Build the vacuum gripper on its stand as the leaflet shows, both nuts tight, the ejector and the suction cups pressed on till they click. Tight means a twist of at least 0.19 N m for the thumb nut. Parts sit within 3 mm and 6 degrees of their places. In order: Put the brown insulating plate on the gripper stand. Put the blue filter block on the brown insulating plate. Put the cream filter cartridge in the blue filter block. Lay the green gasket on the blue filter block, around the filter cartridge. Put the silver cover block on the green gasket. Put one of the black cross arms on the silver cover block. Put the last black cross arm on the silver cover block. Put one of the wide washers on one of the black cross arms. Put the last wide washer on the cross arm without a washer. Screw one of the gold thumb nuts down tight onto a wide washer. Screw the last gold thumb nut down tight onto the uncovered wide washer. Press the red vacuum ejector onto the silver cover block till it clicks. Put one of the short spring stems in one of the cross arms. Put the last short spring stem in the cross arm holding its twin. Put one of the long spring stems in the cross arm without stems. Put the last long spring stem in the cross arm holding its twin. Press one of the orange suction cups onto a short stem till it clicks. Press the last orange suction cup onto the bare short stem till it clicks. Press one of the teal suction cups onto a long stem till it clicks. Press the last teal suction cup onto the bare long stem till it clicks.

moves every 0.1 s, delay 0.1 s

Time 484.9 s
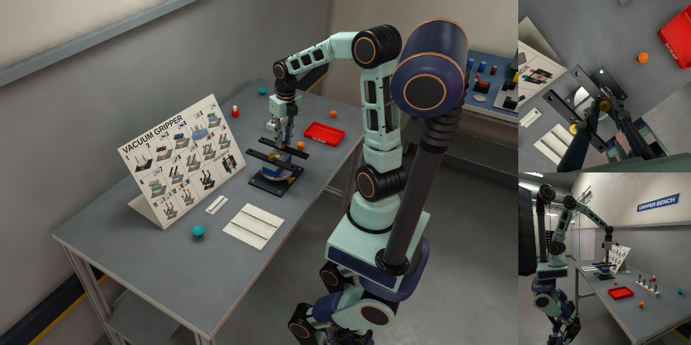C541 R522715542499600500584501554025e570602483

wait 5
R500501500
hold
hold
R500501500500525500500
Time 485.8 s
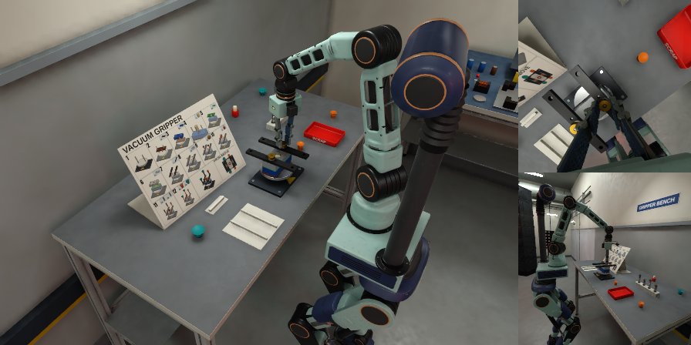C541 R522715542499600500585501553025e570602483

R500501500500549500500
R500501500500556500500
R500501500500558500500
R500501500500558500500
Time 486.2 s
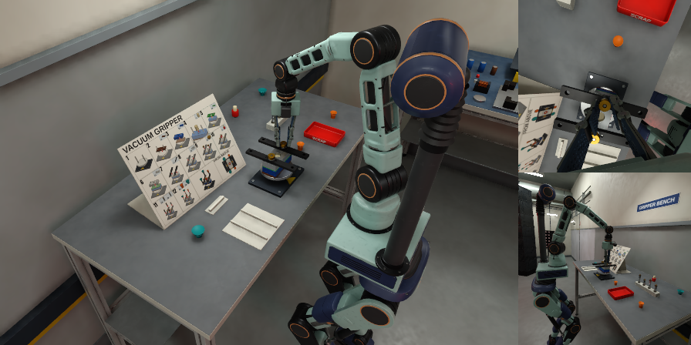C541 R522715542499600501597501478025e569602482

R500501500500559500500
R499501500500558500500
R499501500500557500500
R499501500500558500500
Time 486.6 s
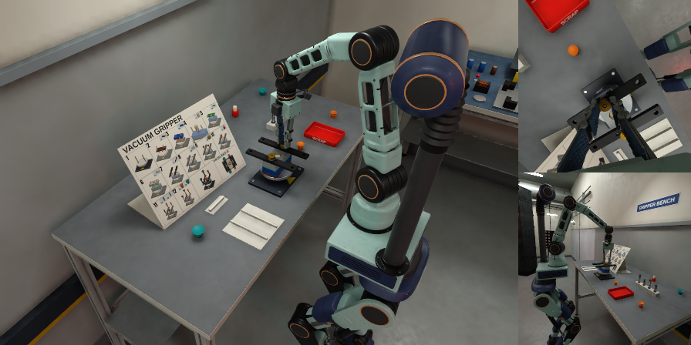C541 R522715541500600501545501411025e567602481

R499501500500559500500
R499501500500558500500
R500501501500558500500
R499501501500558500500
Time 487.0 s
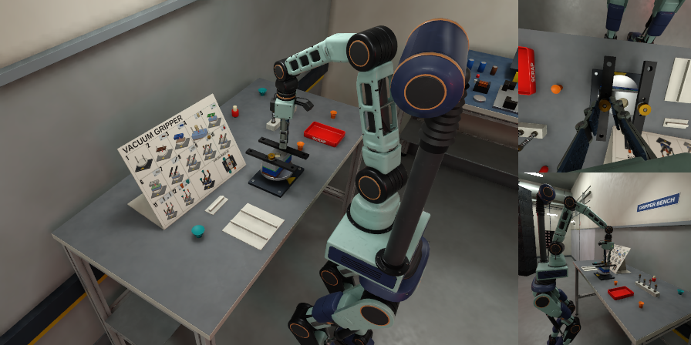C541 R522715541501600501460501408025e566602479

R499501501500558500500
R499501501500557500500
R500501501500557500500
R500501501500558500500
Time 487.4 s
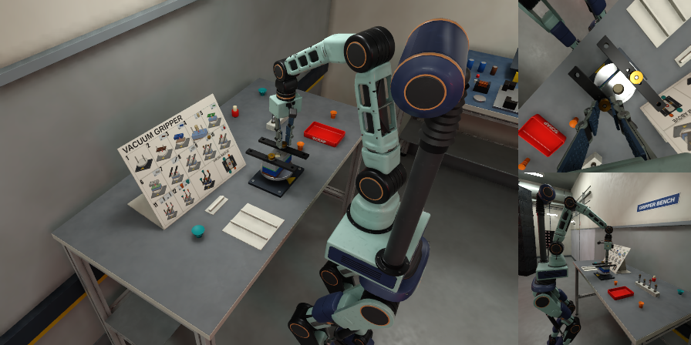C541 R521715541501600500404501471025e564602478

R500501502500559500500
R500501502500559500500
R500501501501557500500
R500501501501557500500
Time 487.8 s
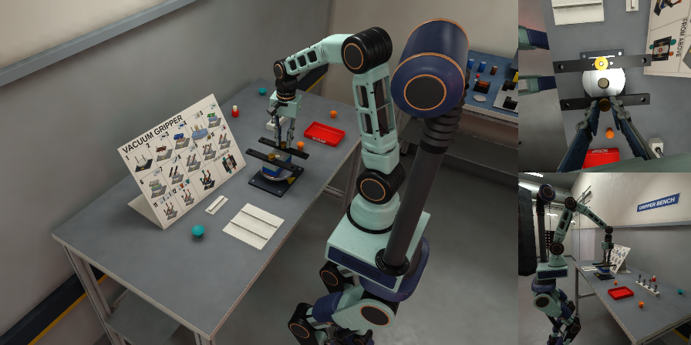C541 R521716542500600499417501555025e563602477

R500501501500558500500
R500501501500558500500
R501501501500558500500
R501501501500559500500
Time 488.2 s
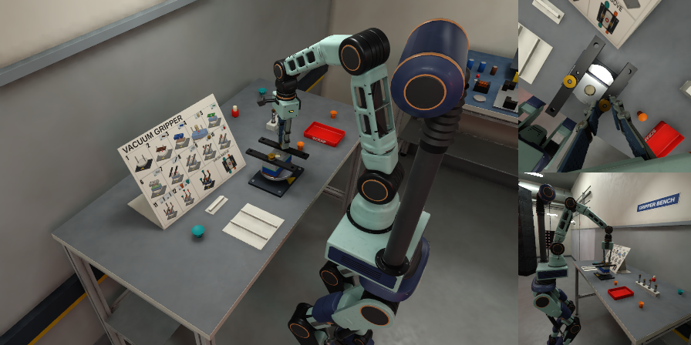C541 R522716542499600499489501599026e561602476

R500501501500554500500
R499500501500534500500
R499500501500512500500
R499500501500503500500
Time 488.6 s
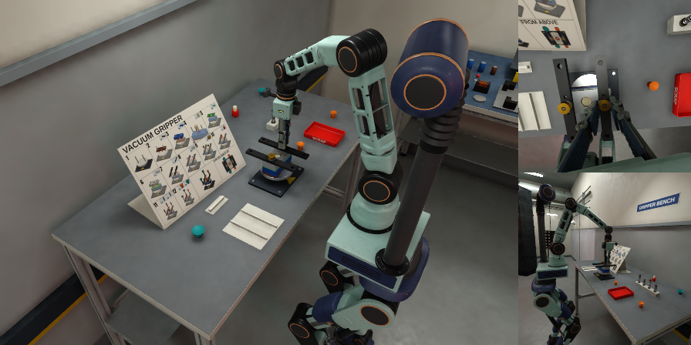C541 R522716542499600499539501592024e559603475

hold
hold
R499500501500501500515
hold
hold
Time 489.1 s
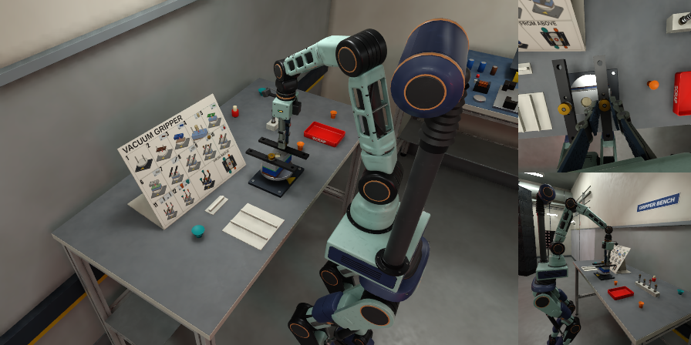C541 R522716542499600499539501592026e559603475

hold
hold
hold
R500487499
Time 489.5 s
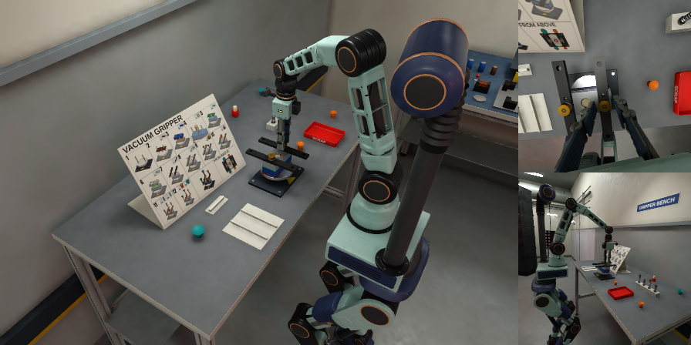C541 R522716542499600499540501592039e559603475

R500475499
R500473499
R501480500
R501489500
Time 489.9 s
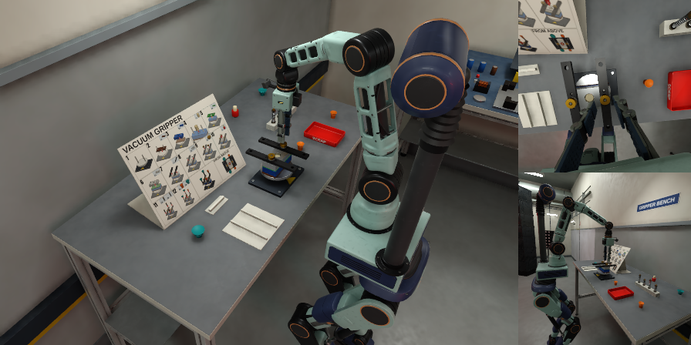C541 R522706542499600499540501592039e564601473

hold
hold
hold
B500499500
B501496500
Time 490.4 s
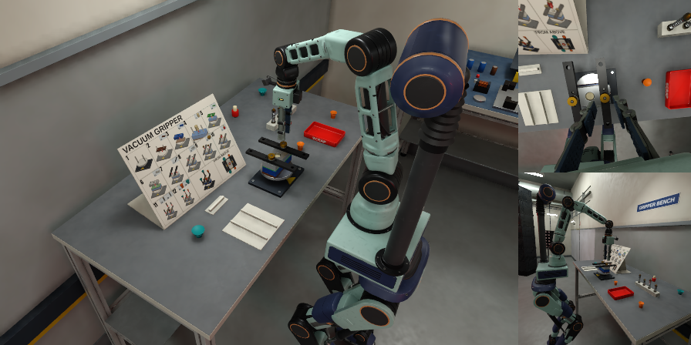C541 R522705542499600499540501592039e564601473

B502493500
R500500501 B503489500
B504485500
B505480500
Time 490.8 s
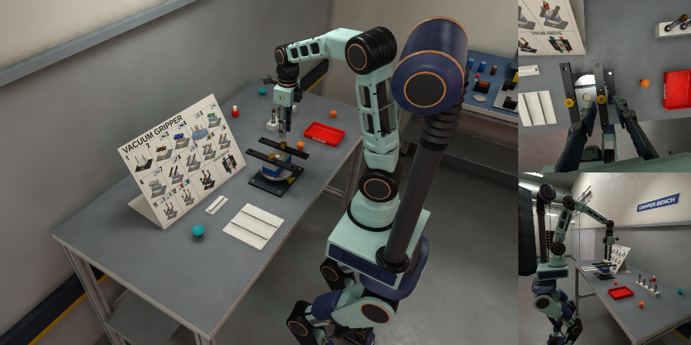C541 R523705545499600499540501592039e565601477

B505477501
B506475501
B507473500
B507470500
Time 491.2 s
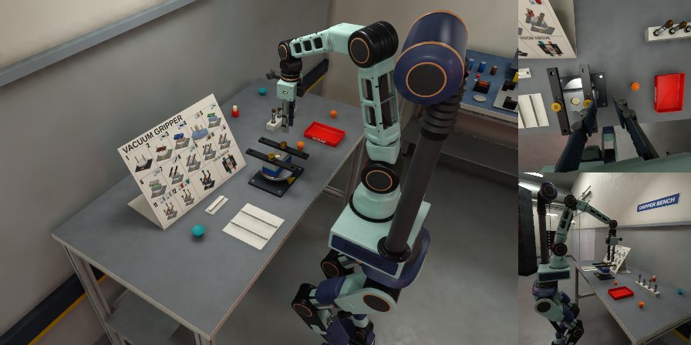C541 R527705555499600499540501592039e569601487

B508467500
B509465501
B509464501
B509463501
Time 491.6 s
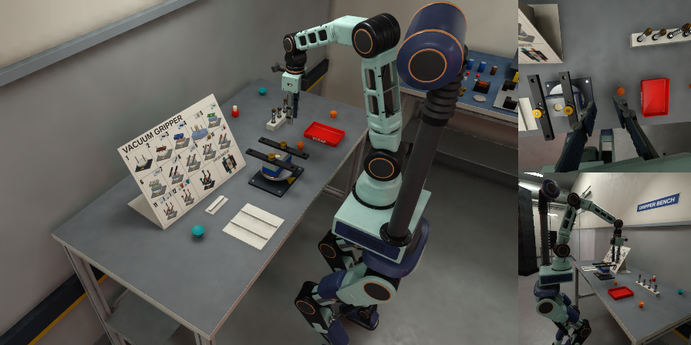C541 R531705570499600499539501592039e574601502

B509463500
B509463500
B509462500
B509462501
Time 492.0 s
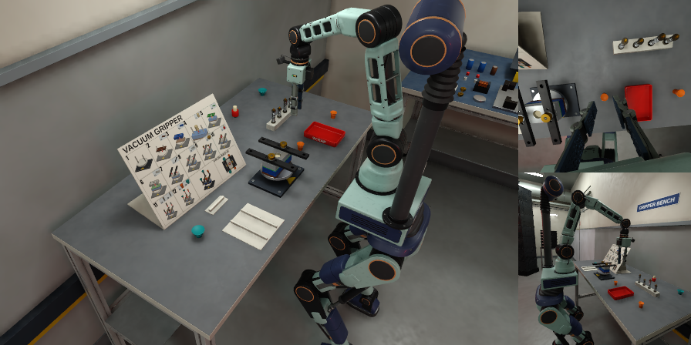C541 R537705585499600499539501592039e580601518

B509463501
B509465501
B508467500
B508469500
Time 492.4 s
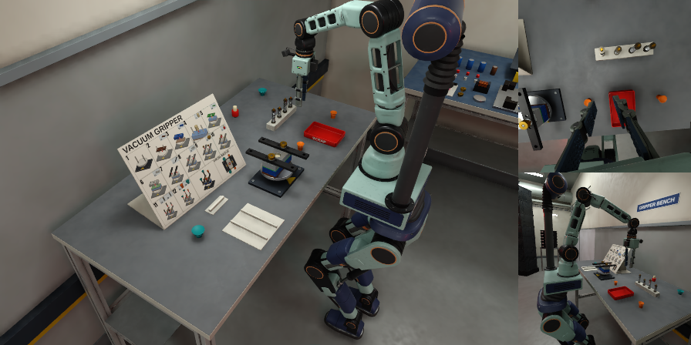C541 R542705601499600499539501592039e585601533

B507471500
B507474501
B506477501
B505480500
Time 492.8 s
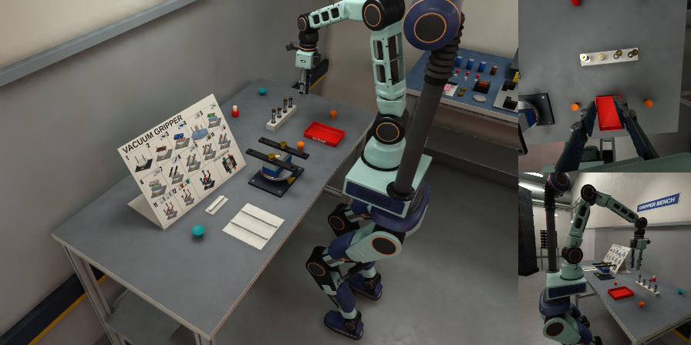C541 R546705613499600499539501592039e589601545

B504483500
B503487500
B502491500
B501495500
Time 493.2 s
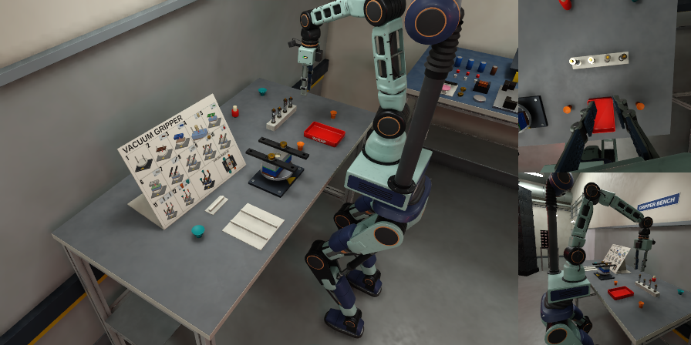C541 R549705619499600499539501592039e591601551

hold
hold
R487502503500495500513
R473505506500489500500
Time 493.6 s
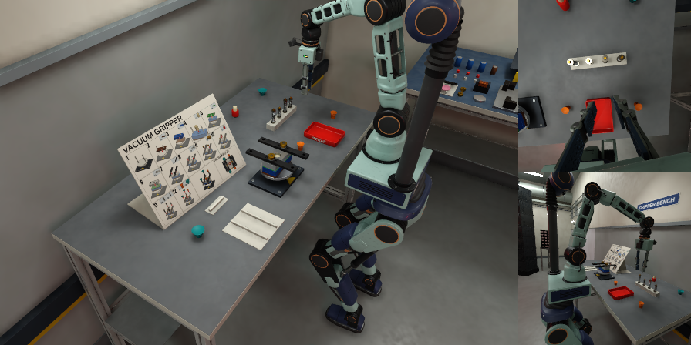C541 R548705620499600499538501592039e590601552

R460508509500484500500
R453508511500480500500
R449509511500479500500
R448511510500479501500
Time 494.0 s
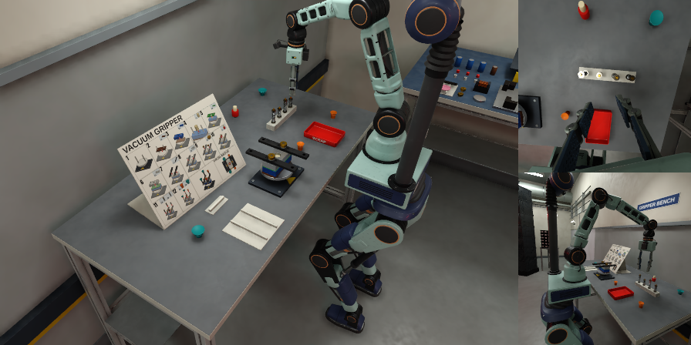C541 R530708625500600498513502599052e575608559

R448510510501478501500
R451508510501479501500
R450508510500479501500
R449509511500479501500
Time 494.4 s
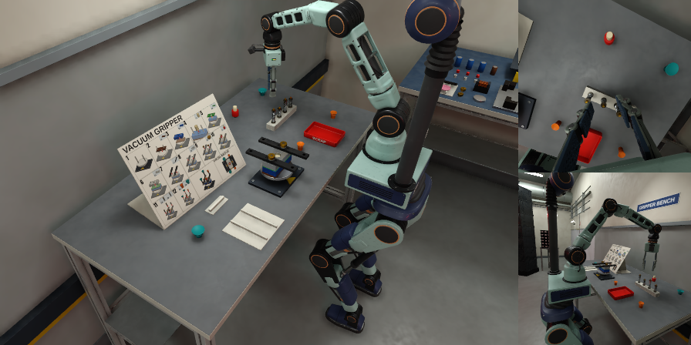C541 R508712629501600498481502598052e561619567

R449509512501480501500
R448509513501479501500
R452509512500478501500
R458510510500479501500
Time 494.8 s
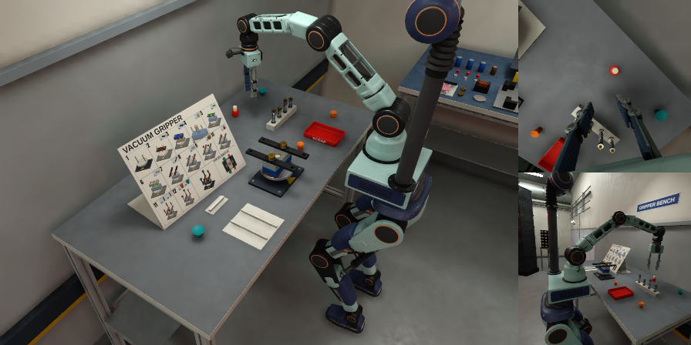C541 R485716635501600498450502587052e548638577

R468517507501484502500
R477524505500490502500
R488523503500495501500
R496518502
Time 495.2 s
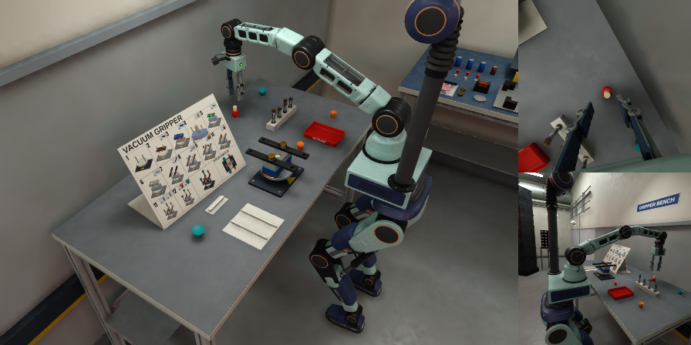C541 R473724637501600498433502574052e542655583

R499510500
hold
hold
hold
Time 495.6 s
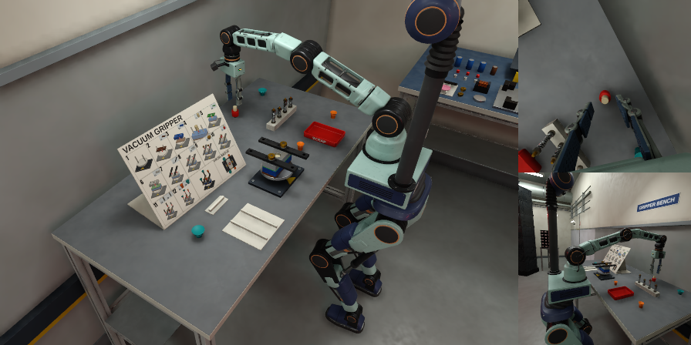C541 R472728638500600499433501574052e542655583

R501511501
R502523503
R502529502
R501527500
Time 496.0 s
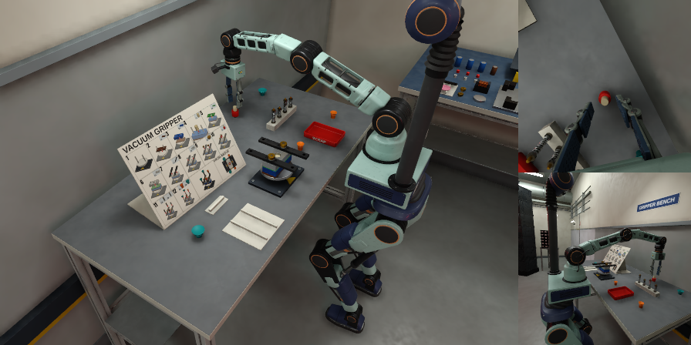C541 R473734638501600498433501574052e541656583

R501523499
R500518500
R500509500
R500503500
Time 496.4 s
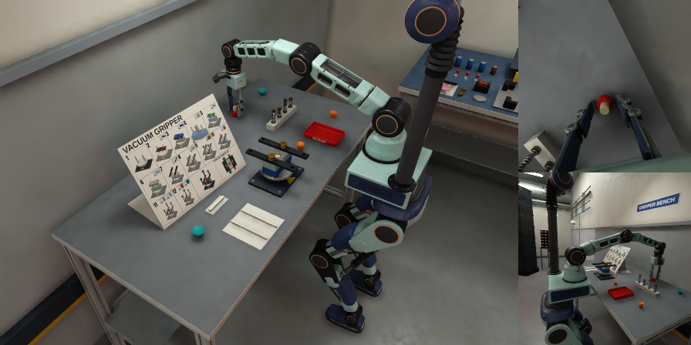C541 R473743638500600498433501574052e540658583

hold
R500500500500500500460
R500500500500500500460
R500500500500500500460
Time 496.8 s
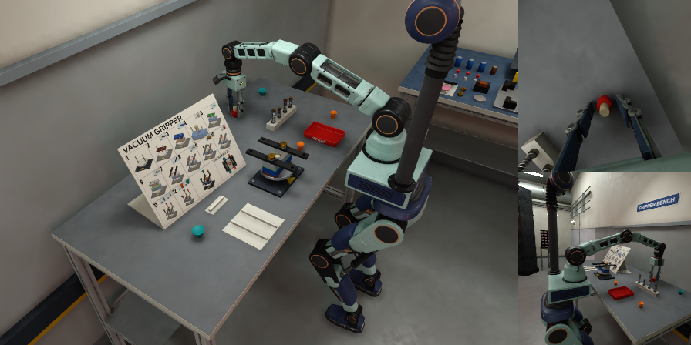C541 R473743638500600499433501574048e540658583

R500500500500500500460
R500500500500500500469
hold
hold
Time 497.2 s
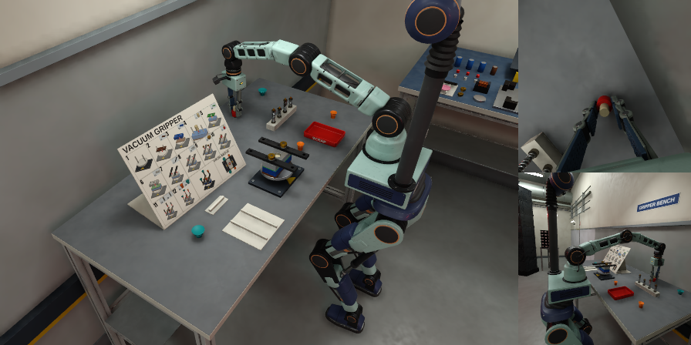C541 R473743638500600499433501574030e540658583

hold
R501488498
R503475493500499500500
R509471480500498500500
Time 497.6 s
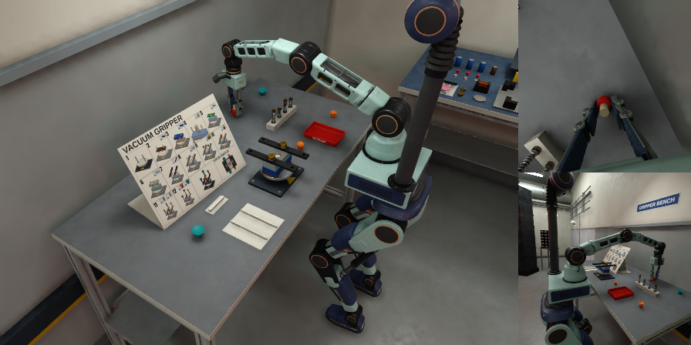C541 R474738637500600499432501574030e541654582

R515474467500497500500
R519479459500497500500
R520483456500497499500
R519486455500497499500
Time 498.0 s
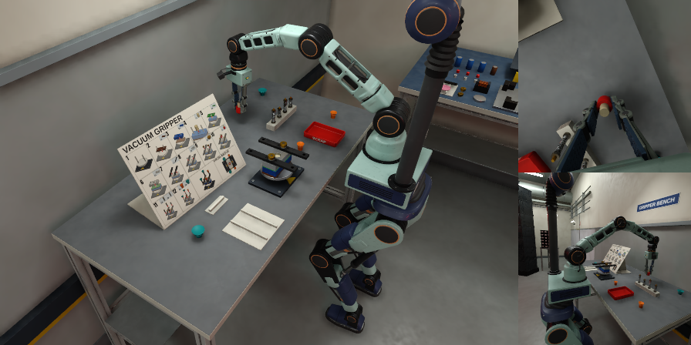C541 R481729620499600499429500571030e548632569

R519485453499497499500
R519484453499497499500
R519484453499497499500
R519485454499497499500
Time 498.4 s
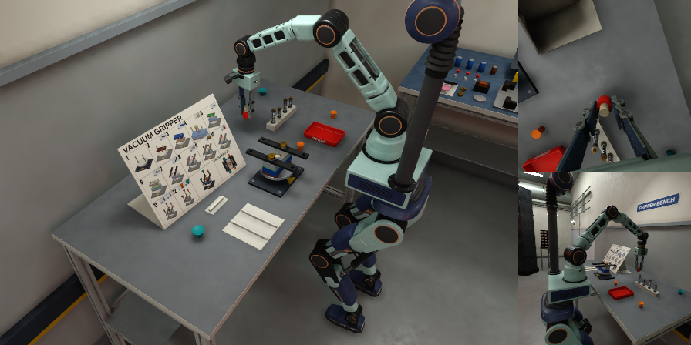C541 R489722600499600499426500567030e558618556

R520485454499497499500
R519485454500497499500
R518484454500497499500
R518484454499497499500
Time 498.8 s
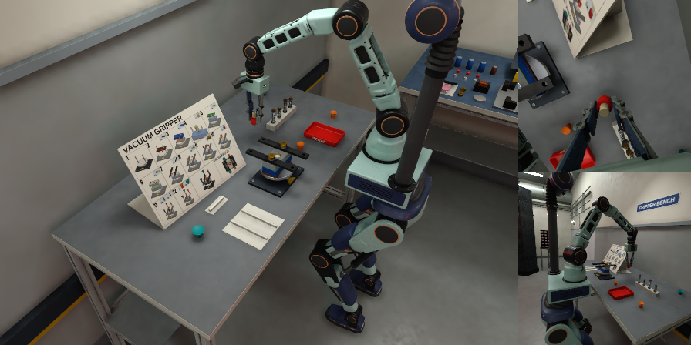C541 R497716579499600500423500564030e571608546

R518485454499497499500
R518485454499496499500
R519484453499496499500
R520485453499497499500
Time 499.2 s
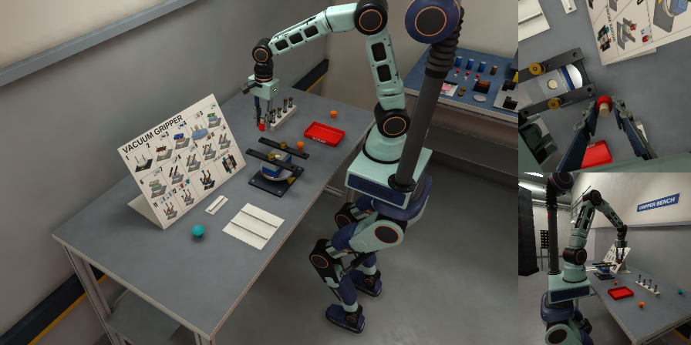C541 R505709559500600499420500559030e583602540

R520487453500497499500
R520490455500497499500
R519495459499496499500
R515509469499497499500
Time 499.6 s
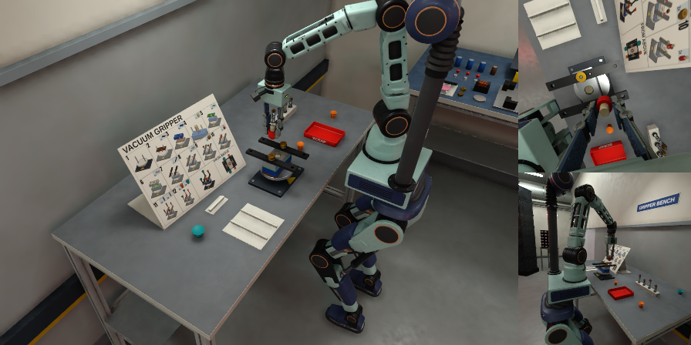C541 R513705539500600500417500555030e594599536

R509522478
R504524487
R501519495
R501510500
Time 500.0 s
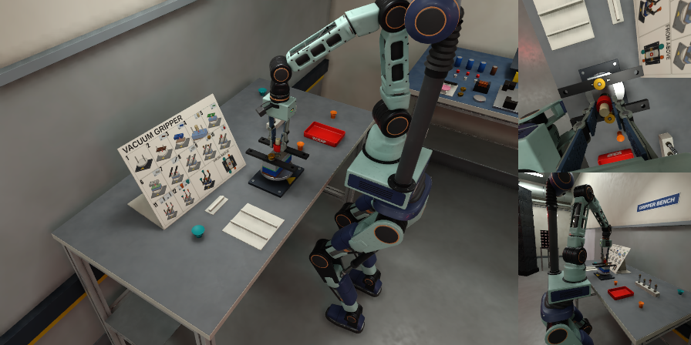C541 R516714533501600499416501554030e592600535

R500502501500499501500
hold
R500500500500500500500
hold
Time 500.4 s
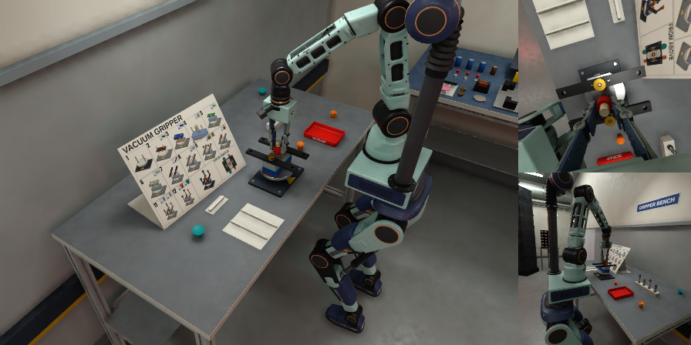C541 R516714533500600499416501554030e592600535

R499502500
R498503500
R499505501
R500505501
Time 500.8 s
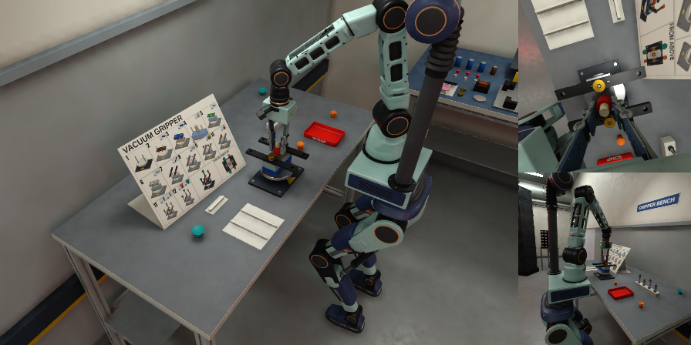C541 R515716533501600499416501554030e591600535

R500505500
R500505499
hold
hold
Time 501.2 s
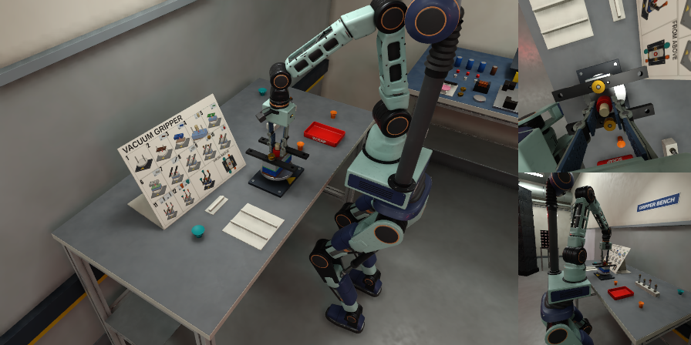C541 R515718533501600499416501554030e590600535

hold
R500502500
R499504500
R499505500
R499506500
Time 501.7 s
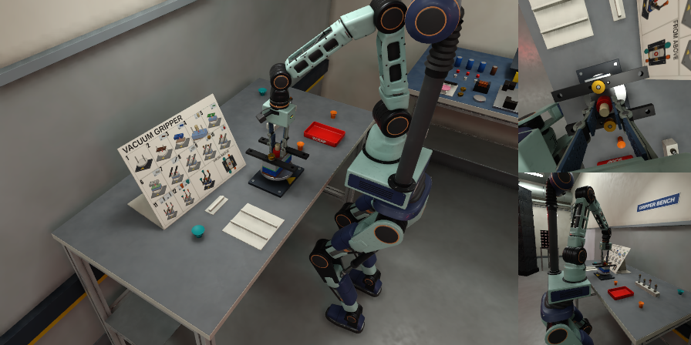C541 R515718533501600499416501554030e589600535

hold
hold
R499502500
R499499500
R499498500
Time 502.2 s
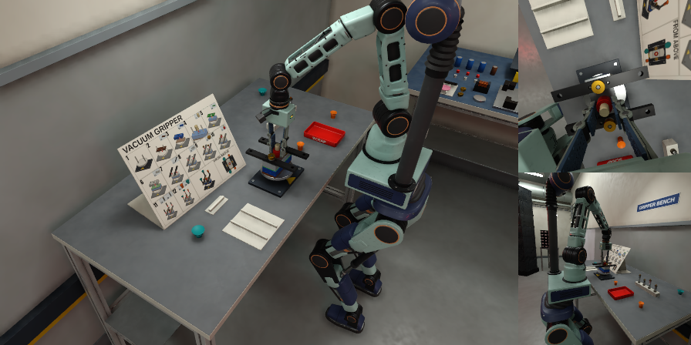C541 R515718533501600499416501554030e589600535

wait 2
R499499500
R499500500500500500515
R499500500500500500514
hold
R501500500
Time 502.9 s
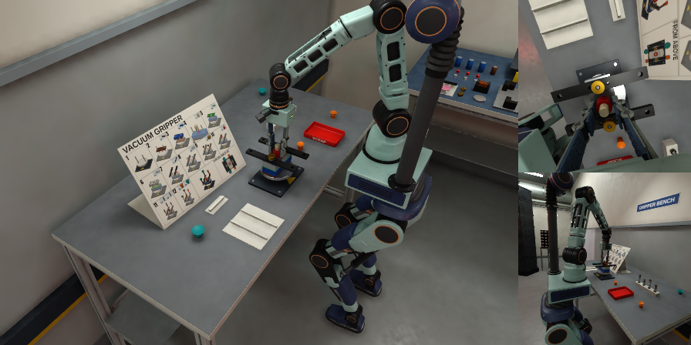C541 R515718533501600499416501554044e589600535

hold
hold
hold
R500488500
R500476500
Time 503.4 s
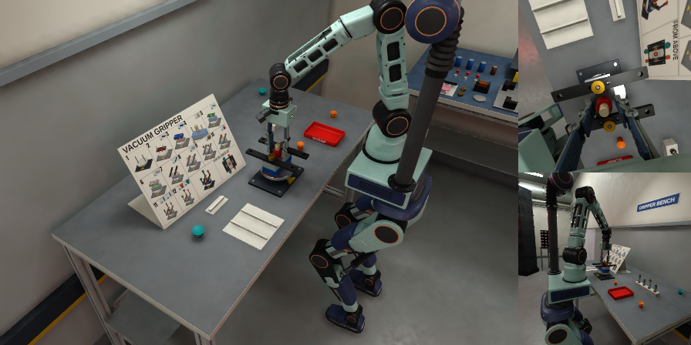C541 R515718533501600499416501554044e590600535

R500469500
R500468503500499500492
R501473513500497500500
R502482525500495500500
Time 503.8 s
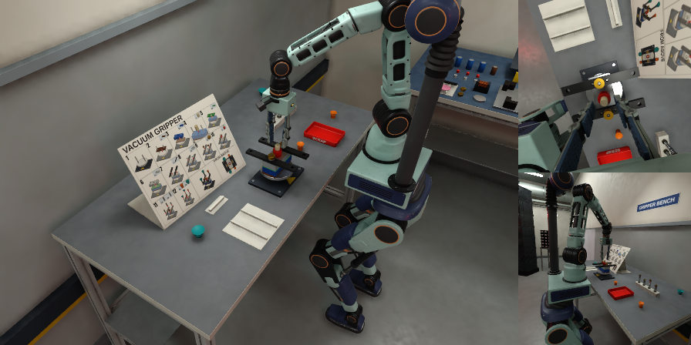C541 R515704534500600499415501553038e597599536

R502495539500493499500
R502504549500492499500
R503507553500492500500
R503507553500492500500
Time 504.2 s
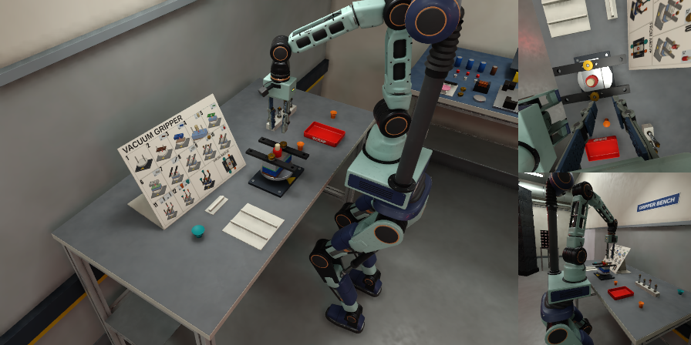C541 R516702552501600499410501543036e597599539

R503508553501492500500
R502508552501492500500
R502506552501492500500
R502506552501492500500
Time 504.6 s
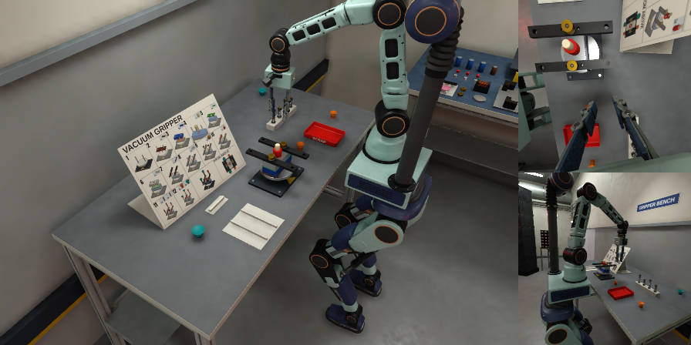C541 R518705575501600498405501532036e591600543

R502507553501492500500
R502508554501492500500
R502507554501492500500
R503506554501492501500
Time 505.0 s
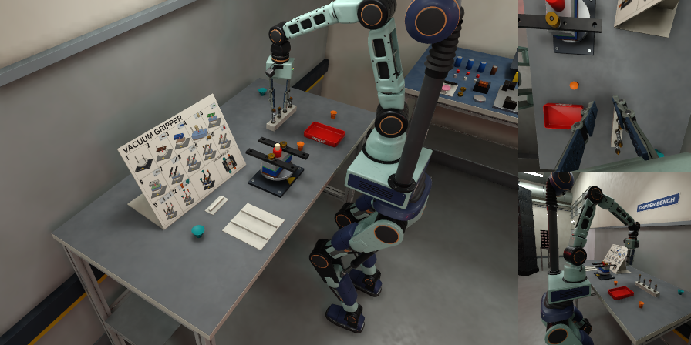C541 R519708599501600499402502520036e582604551

R503506554501491501500
R502508551501491500500
R501516538501493500500
R501524525501496501500
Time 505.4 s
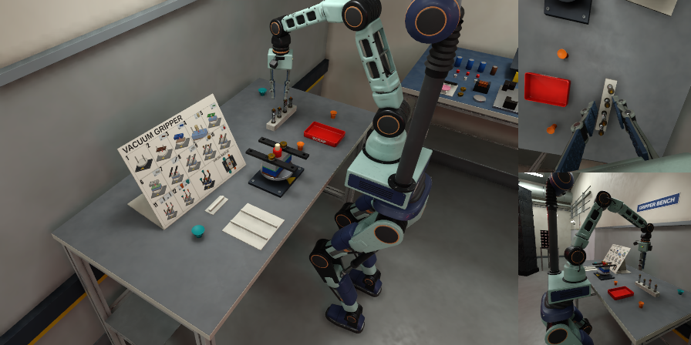C541 R520712621501600499400501507036e574610562

R501523512501498501500
R500518504
R500510500
R500503499500500500500
